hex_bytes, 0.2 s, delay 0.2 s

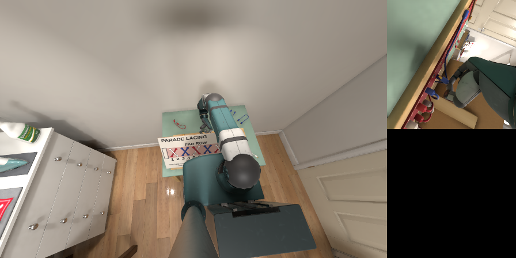R 75 900 393, -45 40 -80, 87 1 -49, 0, tips 18 35 106, 20 49 108, 6 45 63. Base. Head -6 63. Camera 965, 0 89 45, 100 0 0

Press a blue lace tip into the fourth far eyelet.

8007FD803800800800FFE8008008008008008008017FF80E800800800800800
